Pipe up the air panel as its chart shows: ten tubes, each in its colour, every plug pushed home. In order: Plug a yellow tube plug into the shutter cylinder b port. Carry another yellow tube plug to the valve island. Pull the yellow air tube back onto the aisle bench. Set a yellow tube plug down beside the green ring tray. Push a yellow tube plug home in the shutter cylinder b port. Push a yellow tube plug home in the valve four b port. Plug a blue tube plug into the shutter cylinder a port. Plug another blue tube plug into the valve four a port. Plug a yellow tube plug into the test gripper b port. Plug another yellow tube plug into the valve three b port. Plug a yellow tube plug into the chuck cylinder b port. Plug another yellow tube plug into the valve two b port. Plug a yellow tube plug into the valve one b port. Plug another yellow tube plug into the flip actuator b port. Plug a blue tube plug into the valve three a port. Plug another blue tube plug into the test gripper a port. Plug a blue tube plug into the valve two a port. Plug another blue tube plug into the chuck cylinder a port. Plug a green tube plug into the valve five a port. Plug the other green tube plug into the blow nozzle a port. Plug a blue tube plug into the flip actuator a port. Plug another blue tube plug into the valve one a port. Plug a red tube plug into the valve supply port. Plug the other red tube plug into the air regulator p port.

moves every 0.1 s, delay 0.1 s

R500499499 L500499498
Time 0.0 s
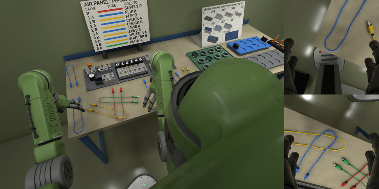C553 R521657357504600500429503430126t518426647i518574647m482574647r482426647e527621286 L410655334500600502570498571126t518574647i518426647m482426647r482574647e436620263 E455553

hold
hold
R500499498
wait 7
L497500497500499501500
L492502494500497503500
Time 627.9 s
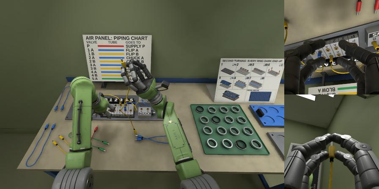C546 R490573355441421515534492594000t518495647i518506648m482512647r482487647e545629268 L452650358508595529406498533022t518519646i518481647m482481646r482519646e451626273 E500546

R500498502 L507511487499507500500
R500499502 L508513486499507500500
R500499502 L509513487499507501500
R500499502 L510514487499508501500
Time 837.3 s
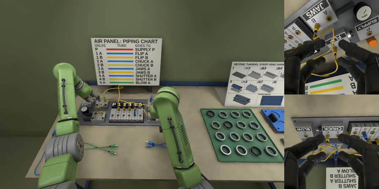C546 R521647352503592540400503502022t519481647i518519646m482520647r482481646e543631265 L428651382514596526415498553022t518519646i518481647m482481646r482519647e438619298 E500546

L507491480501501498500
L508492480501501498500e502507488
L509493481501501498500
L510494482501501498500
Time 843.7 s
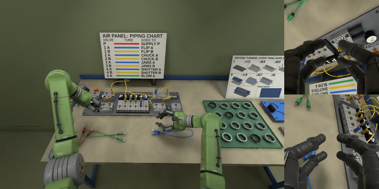C546 R524665357419548532509455589018t519483647i518517646m482517646r482483647e556636260 L435645366519593531417499556022t518519646i518481647m482481646r482519647e442625283 E500546

R498508496489505511500
R498508497489505511500
R498509497489504511500
R499510498489503510500
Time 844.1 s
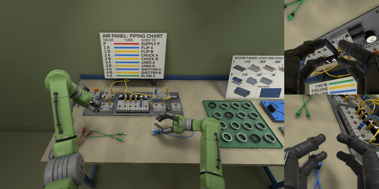C546 R523668357414539532521472594018t519483647i518517646m482517646r482483647e556636260 L435645366519593531417499556022t518519646i518481647m482481646r482519647e442625283 E500546

R500512499488503510500
R501514501488502509500
R502514501489502508500
R502512501491501506500
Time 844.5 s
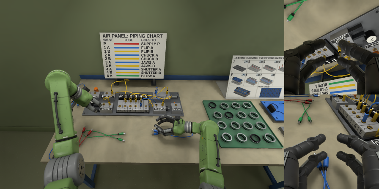C546 R523673357410532528527492596018t519483647i518517646m482517646r482483647e558637263 L435645366519593531417499556022t518519646i518481647m482481646r482519647e442625283 E500546

R501509500493501504500
R501504500
hold
R500500499
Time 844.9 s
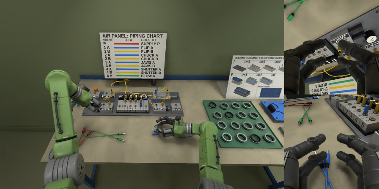C546 R524676357408530527529501596018t519483647i518517646m482517646r482483647e559637267 L435645366519593531417499556022t518519646i518481647m482481646r482519647e442625283 E500546

hold
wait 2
R499500499
R498501498500500499500
R497502498
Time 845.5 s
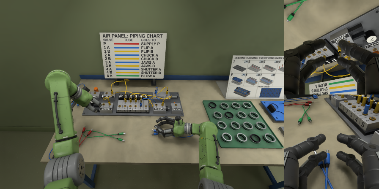C546 R523677357409530527529501596018t519483647i518517646m482517646r482483647e559637267 L435645366519593531417499556022t518519646i518481647m482481646r482519647e442625283 E500546

R497502499499500499500
R497503499499499498500
R498503499
R498503498500500498500
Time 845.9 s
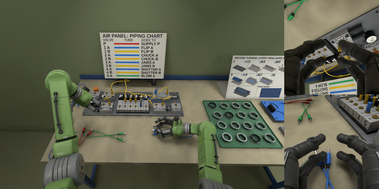C546 R522678357409532526528501596018t519483647i518517646m482517646r482483647e558637267 L435645366519593531417499556022t518519646i518481647m482481646r482519647e442625283 E500546

R498503498500500498500
R498503498499500498500
R499503498499500498500
R500503498499500497500t500497500i500503500m500503500r500497500
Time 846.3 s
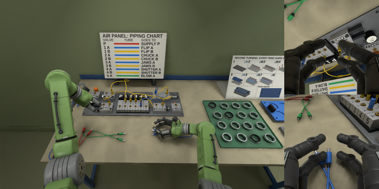C546 R521680357410535526528502596018t519483647i518517646m482517646r482483647e558637266 L435645366519593531417499556022t518519646i518481647m482481646r482519647e442625283 E500546

R500504498t500492500i500509500m500509500r500490499
R499505497500500498500r500488499
R499506495t500495500r500488500
R499506493r500489501
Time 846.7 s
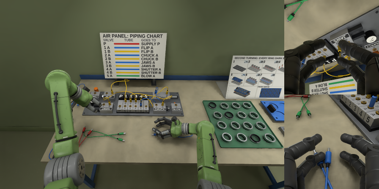C546 R521680357411538526528501596033t519475647i518524646m482524646r482479644e558637266 L435645366519593531417499556022t518519646i518481647m482481646r482519647e442625283 E500546

R498506492t500494500i500506500m500506500r500482502
R498506491t500489500i500511500m500511500r500473502
R498506491t500486500i500514500m500514500r500466501
R497507492r500467501
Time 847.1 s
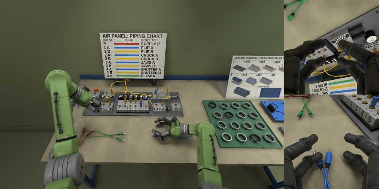C546 R521680356411538526528501596050t519467647i518532646m482532646r482472644e557637265 L435645366519593531417499556022t518519646i518481647m482481646r482519647e442625283 E500546

R497506493r500473499
R498503495500500500500r500486499
Rr500493500
Rr500497501
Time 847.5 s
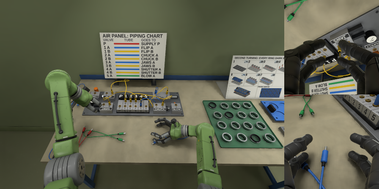C546 R521681354411538525528502596065t519459647i518540646m482540646r482445645e557637263 L435645366519593531417499556022t518519646i518481647m482481646r482519647e442625283 E500546

Rr500502501
Rr500504501
R500502498r500506501
R500501498r500508501
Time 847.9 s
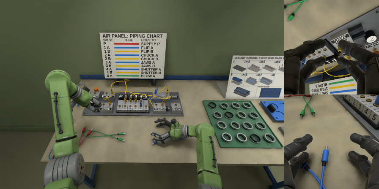C546 R520681354411538525528502596065t519459647i518540646m482540646r482447646e557637263 L435645366519593531417499556022t518519646i518481647m482481646r482519647e442625283 E500546

R500499498r500510501
R500496499r500510501
R500493499t500503500i500497500m500497500r500502500
R499494496501501499500t500508500i500491500m500492500r500504500
